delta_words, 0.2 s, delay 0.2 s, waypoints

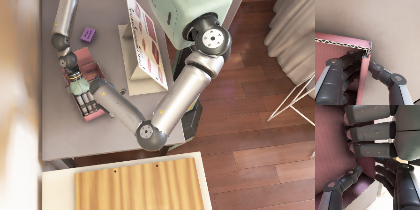R -205 1221 488, 34 69 -64, 33 -73 -60, 25, tips 0 -20 145, 23 23 147, 0 23 147, -23 23 147. L -127 1264 498, -5 100 6, 55 7 -83, 3, tips 0 6 141, 23 -13 145, 0 -15 145, -23 -16 145. Base. Camera 1285, 8 92 39, 100 -8 0

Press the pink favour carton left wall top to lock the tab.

R left 1 down 21 away 5 tipaway 1 close 13t500500500i500492499m500491499r500491499 L down 1 tipaway 0 close 3t500479488i500513495m500514494r500514495 B500500500
